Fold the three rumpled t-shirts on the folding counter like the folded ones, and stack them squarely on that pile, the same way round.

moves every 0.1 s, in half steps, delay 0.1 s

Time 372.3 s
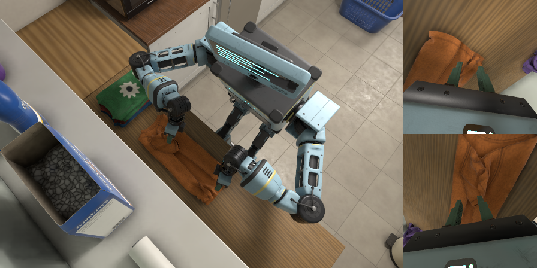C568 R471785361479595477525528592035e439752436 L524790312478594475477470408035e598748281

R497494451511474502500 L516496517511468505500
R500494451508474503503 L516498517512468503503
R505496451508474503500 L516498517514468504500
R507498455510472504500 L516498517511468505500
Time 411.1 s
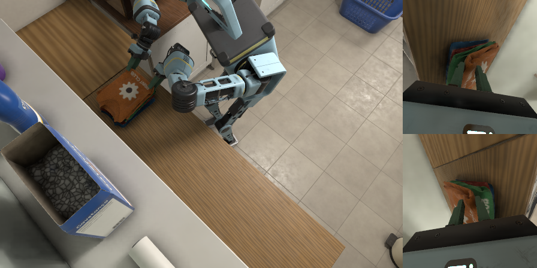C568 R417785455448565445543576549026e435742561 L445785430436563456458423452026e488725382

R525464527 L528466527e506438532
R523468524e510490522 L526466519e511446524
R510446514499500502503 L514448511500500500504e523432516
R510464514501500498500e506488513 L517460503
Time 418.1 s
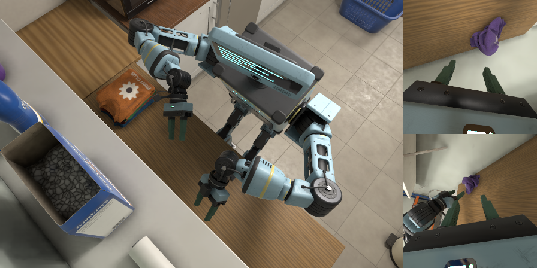C568 R483730339498539408428563528049e442720453 L505753276464569438550458424067e598714286

R527466479487478525500e504482486 L489508430511480516503
R525484478490480524500 L490536428513480513500e500540488
R528464477486478527500 L487514426510478518503
R528482477491478525500 L492544429515478514500
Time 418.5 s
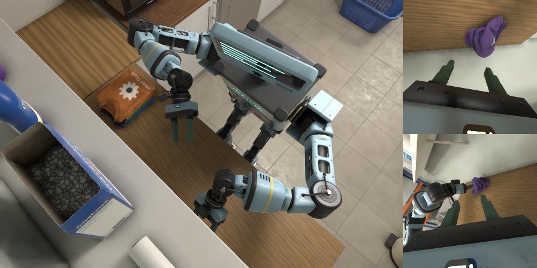C568 R489723334507531405414549510049e443717450 L503755261465571438566472430073e599717284

R530466479489478526505 L488522429511480516500
R530472481490480524500 L488534429512480515500
R529476480490480524500 L487538430512480515505
R530476479489478526500 L485540429512480515500e478524501
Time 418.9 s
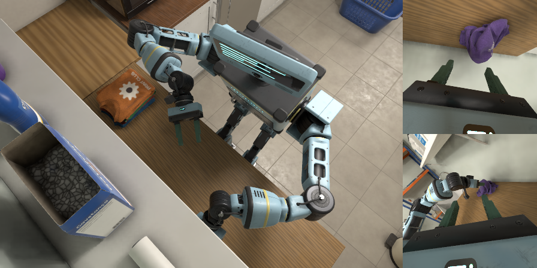C568 R496717330516526405406532493054e443715446 L501762245467573440579486440078e597725283

R530476479488478523500e510478485 L486540432512480515500
R525480483490482520500 L486532447509484512500
R518484490493488515503 L488522462506488509500
R509492496 L493514481504494505500
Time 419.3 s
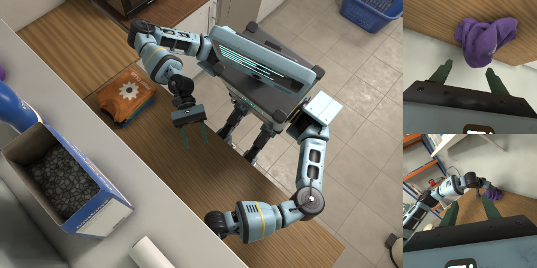C568 R502712326526521406404515477054e445710442 L498770232468574441587498450078e592731283

R503498499499498502495 L499506494501498503505
R500500500
L500500500500500500497
L500500500
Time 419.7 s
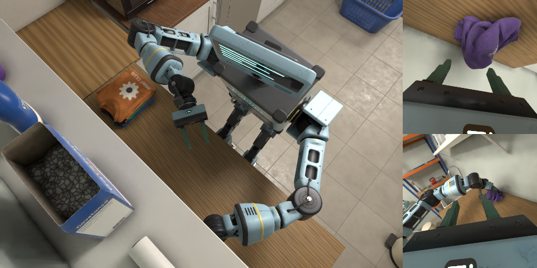C568 R502711326527521406404513475051e446709442 L498771231467574441588500452083e590732283

hold
hold
hold
L501506494500500500503
L501514487500500500510
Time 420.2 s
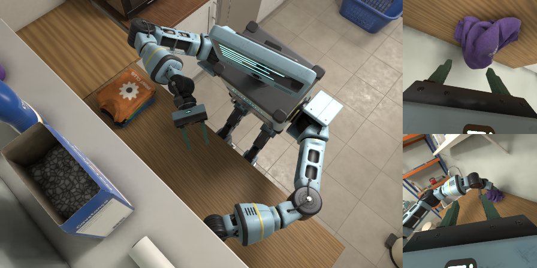C568 R502712326527521406404513475051e446709442 L498771230467574441588501452080e590732283

L500524477
L499528471498502499506
L496532472
L493534474500500500500
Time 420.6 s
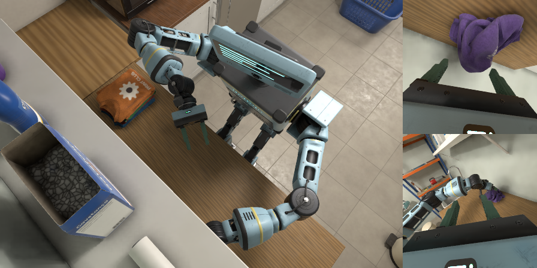C568 R502712326527521406404513475051e446709442 L498776225467574441587500451096e589735283

L487534475
L486534477
L483532478
L484530476
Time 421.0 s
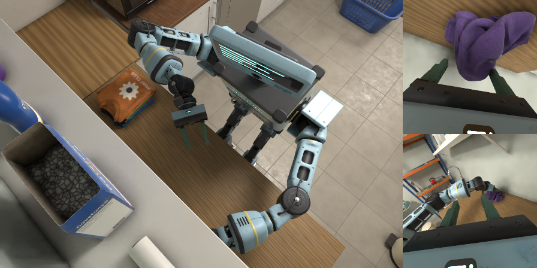C568 R502712326527521406404513475051e446709442 L496784220468574442587500452096e584739285

L487524480
L491518488
L495510492
hold
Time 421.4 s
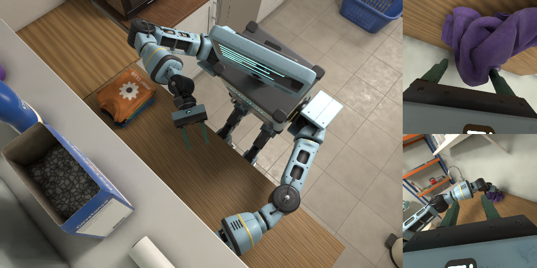C568 R502712326527521406404513475051e446709442 L493788216468574442587500451096e577743288

L500500500
L499500502500500500460
L500500500500500500460
L500500500500500500460
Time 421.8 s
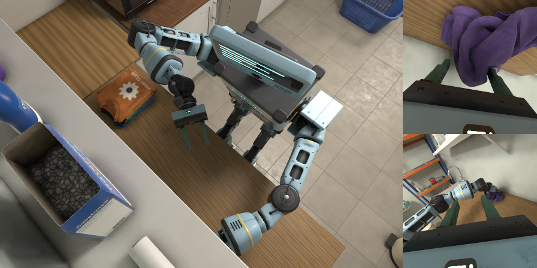C568 R502712326527521406404513475051e446709442 L493789216468574441587500452081e577743288

L500500500500500500490
L500500500500500500490
L500500500500500500490
L500500500500500500490
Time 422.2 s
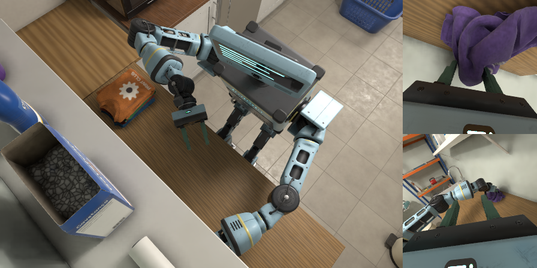C568 R502712326527521406404513475051e446709442 L493789216468574441587500452051e577743288

L500500500500500500490
L500500500500500500490
L500500500500500500490
L500500500500500500490
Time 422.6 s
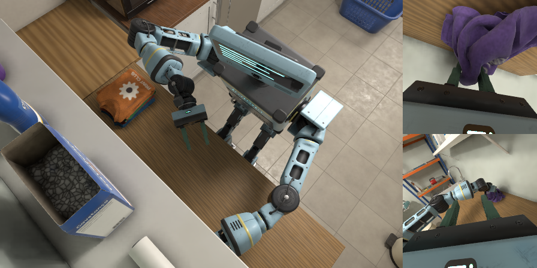C568 R502712326527521406404513475051e446709442 L493789216468574441587500452037e577743288

L500500500500500500490
L500500500500500500490
L500500500500500500490
L500500500500500500490
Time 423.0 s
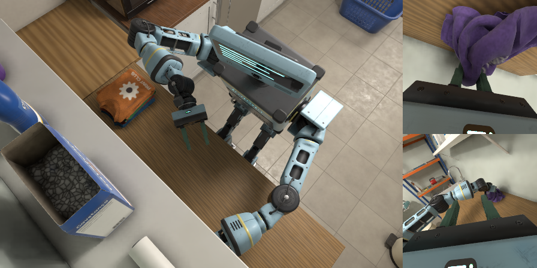C568 R502712326527521406404513475051e446709442 L493789216468574441587500452019e577743288

L500500500500500500492
L500500500500500500492
L500500500500500500495
hold
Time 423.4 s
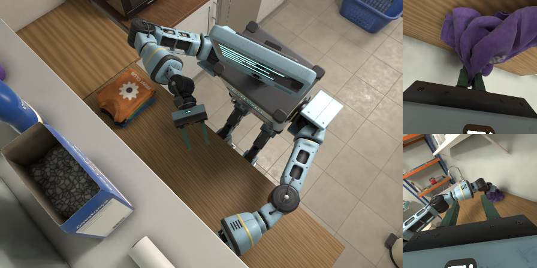C568 R502712326527521406404513475051e446709442 L493789216468574441587500452007e577743288

hold
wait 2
L502482504500502500500
L505460510497504501500e523472486
L511436516496506502500
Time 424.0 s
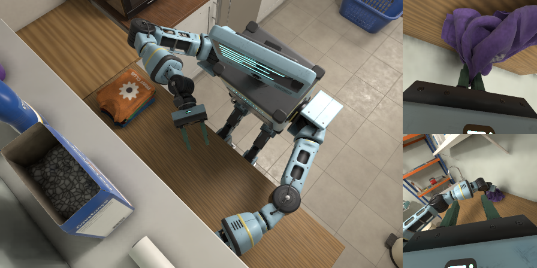C568 R502712326527521406404513475051e446709442 L493786217467574442587500451007e578743288

L517422522496506502500
L517412525496508502500
L519418530497508501500
L519422533498510503500e547460489
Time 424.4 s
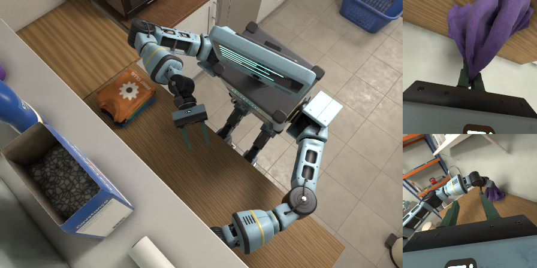C568 R502711326527521406404513475051e446710442 L497769222463572441584499446007e587734284

L520426536497512505500
L522432540496514502500
L524434545496516502500
L526434549495516504500
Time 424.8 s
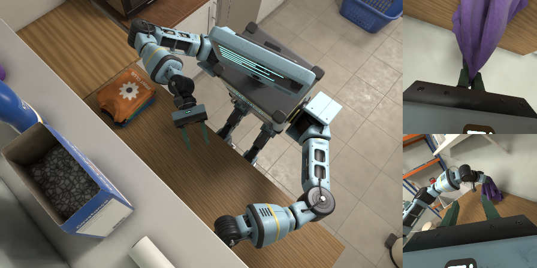C568 R502712326527521406404513475051e446710442 L501754230456569443579500439007e598727282

L530434554495516504500
L530436558497518505500e554476500
L529438560497518505500
L529438560495518504500
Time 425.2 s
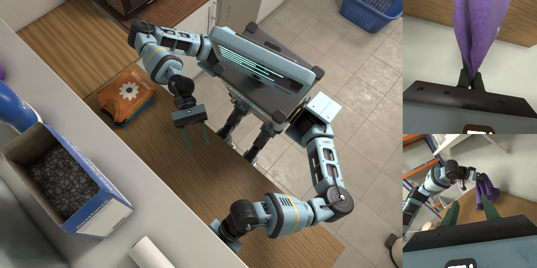C568 R502711326527521406404513475051e446710442 L507740242446565446571500430007e610722282

L529438560495518504500
L528436557497516505500
L526434556498518503500
L526434556498520503500e531476510
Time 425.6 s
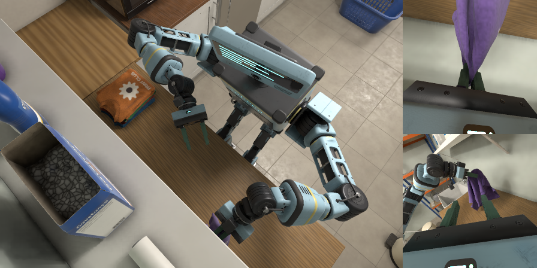C568 R502712326527521406404513475051e446710442 L513726255438561451562500421007e619719282

L526434556498520503500
L528434557499518502500
L525432558499520502500
L523432557500520504500
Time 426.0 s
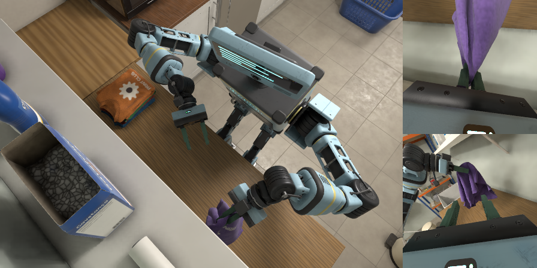C568 R502711326527521406404513475051e446710442 L519712268430559460550500413007e625715285

L523432554500520504500
L524430553498520503500
L522428549498518503500e507472511
L519424542498518503500
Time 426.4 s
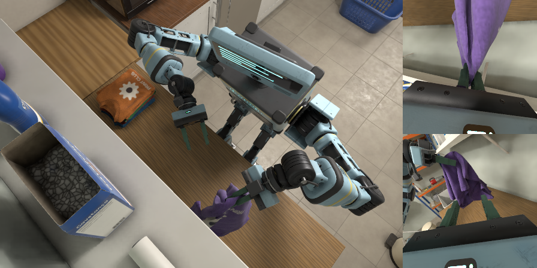C568 R502712326527521406404513475051e446710442 L524697279424557469537500407007e628711286

L516420538500518504500
L513422532501518503500
L513418529500516504500
L510432522498512503500
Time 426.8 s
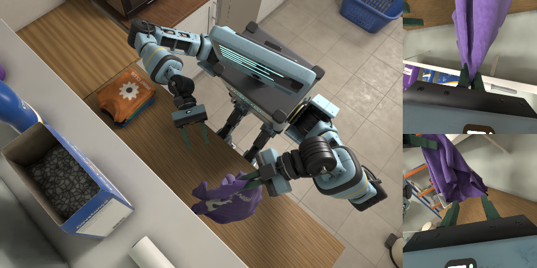C568 R502712326527521406404513475051e446710442 L527679287419555479525500403007e626705289

L505450515499510502500
L500474507
hold
L500500500499500502500
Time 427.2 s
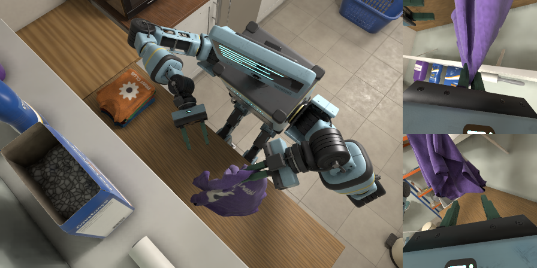C568 R502712326527521406404513475051e446710442 L528670290417554484519500402007e623700291

hold
hold
hold
hold
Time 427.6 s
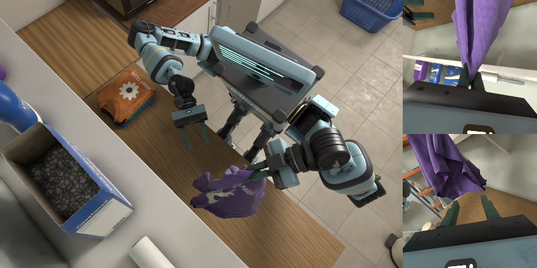C568 R502712326527521406404513475051e446710442 L528670290417553483520500402007e623700291

hold
hold
hold
hold
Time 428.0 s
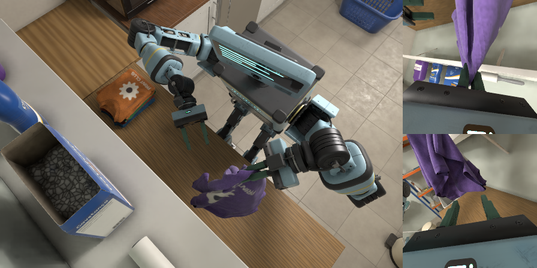C568 R502712326527521406404513475051e446709442 L528671290417553483520500402007e623700291

hold
hold
hold
hold
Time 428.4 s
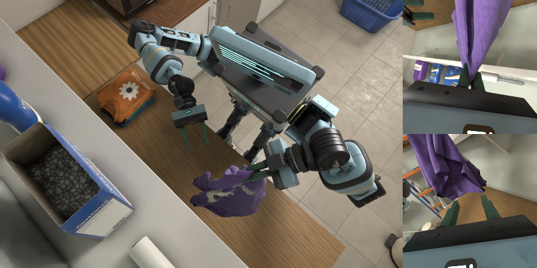C568 R502712326527521406404513475051e446710442 L528671290417553483520500402007e623700291

hold
hold
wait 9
R500512496504500490500 L500486500500506500500
R503526492507498478500 L499472502500510500500
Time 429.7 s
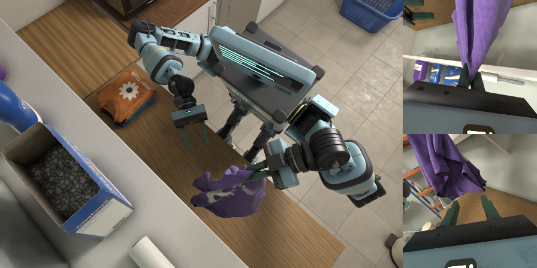C568 R502712326527521406404513475051e446710442 L528671290417553483520500402007e623700291

R502540485511496464500 L498458503502514501500
R503546480513494456500 L499450506501516503500
R504546479513494452500 L497450508501518503500
R507542478513494452500 L497458508499518502500
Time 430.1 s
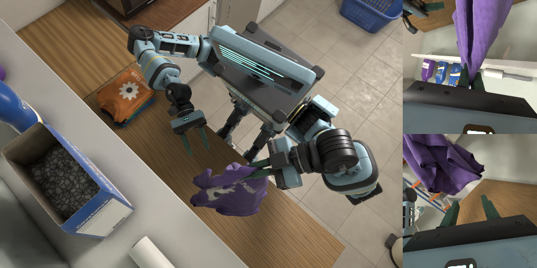C568 R503719323535521409411537475051e444716438 L528662291415552491510500401007e618697292

R509532475515494453500 L497468508499518502500
R510526473518494452500 L497478508501520503500
R510522469520494453500 L497484508501520503500
R512522465521494454500 L497486508500520500500
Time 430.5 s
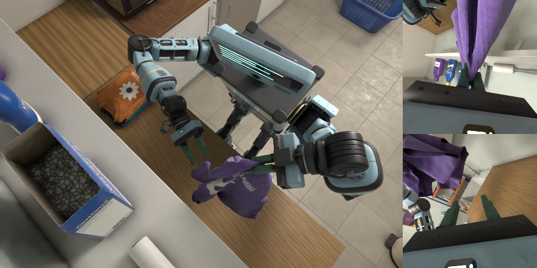C568 R505727318546518413431569478051e443723433 L527655293414551504496500400007e613694295

R514516462521494454500 L495486511500522500500
R514516462521494454500 L494488513501522503500
R514514462521492454500 L495492511501522503500
R516510463521492454500 L495494511499522502500
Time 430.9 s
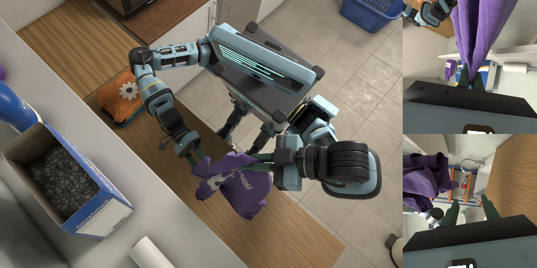C568 R508731310555514418460591489051e444733423 L526652295415551517481501402007e608692296

R515506465520494456500e515552457 L496496510500520500500
R515502469519492455500 L496496510502518501500
R514502473519488455500 L496496510502516501500
R512502477519486455500e526558462 L497498508499512502500
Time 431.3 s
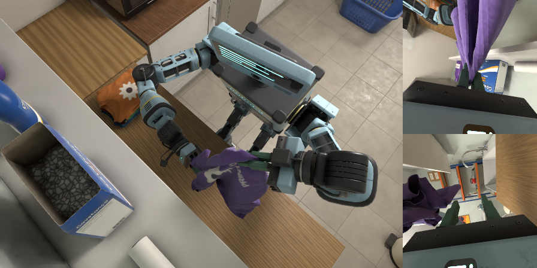C568 R511732302564507423493600503051e447746413 L525651297419550529466501406007e603692297

R512502477517484457500 L497498508499510502500
R512500477519484455500 L499498506500510500500
R511500479520484456500 L497500505500510500500
R508496479517484457500 L497498508500510500500
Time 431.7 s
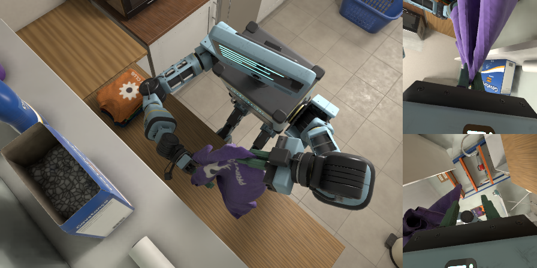C568 R514733297573495432524595519051e454759405 L525651298421550536459500409007e601691298

R508498479517484457500 L499498506502510501500
R510500480517484457500e547552463 L499498506502510501500
R509498482517484457500e553556464 L499500506500510500500
R507498481519482455500e556552467 L499498506500510500500
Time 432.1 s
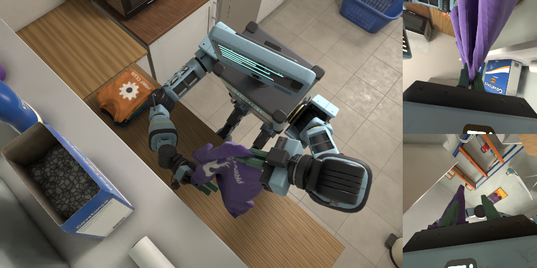C568 R516732293577480439549579536051e462769398 L524651300424549542452501412007e598690299

R505494484519484455500e553540472 L499498506499510502500
R504496486517484457500e553538476 L498500503499510502500
R505496489514486466500 L498500503502508501500
R504500490510490476500e532520487 L498500503502506501500
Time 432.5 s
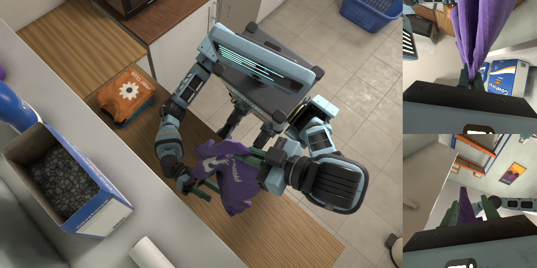C568 R517731289575463445565554553051e474778392 L524650301426549547446500416007e596689301

R502496497506496487500 L499500502500504500500
hold
hold
hold
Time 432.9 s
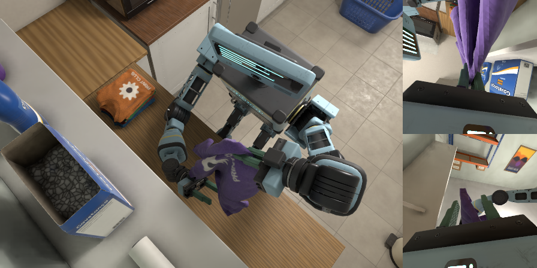C568 R518731288573458446569543559051e478781390 L524651301428548549444500417007e594689301

hold
hold
hold
hold
